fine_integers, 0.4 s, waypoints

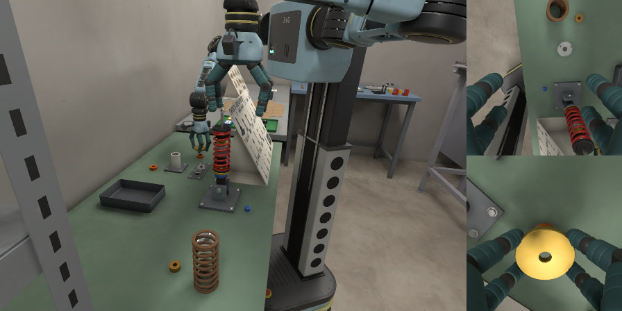R 338 -284 52, 0 0 -100, 29 -96 0, 37, tips 19 -26 130, 19 28 131, -19 28 131, -19 -27 131. L 378 340 393, 0 0 -100, 84 -55 0, 77, tips 19 47 131, 19 -47 131, -19 -47 131, -19 47 131. Base. Camera 550 828 511, -29 -87 -40, -95 31 3
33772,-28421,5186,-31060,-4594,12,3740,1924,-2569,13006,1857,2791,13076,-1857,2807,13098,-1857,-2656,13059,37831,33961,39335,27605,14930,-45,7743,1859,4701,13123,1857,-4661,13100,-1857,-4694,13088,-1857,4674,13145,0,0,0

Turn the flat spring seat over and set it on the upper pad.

37642,-23682,18635,-31402,-116,-56,2286,1844,-556,12304,1957,-717,11570,-1757,-700,11593,-1807,678,11619,37819,33976,39333,27606,14932,-42,7731,1859,4669,13109,1857,-4691,13098,-1857,-4724,13086,-1857,4704,13142,1,-4,-3
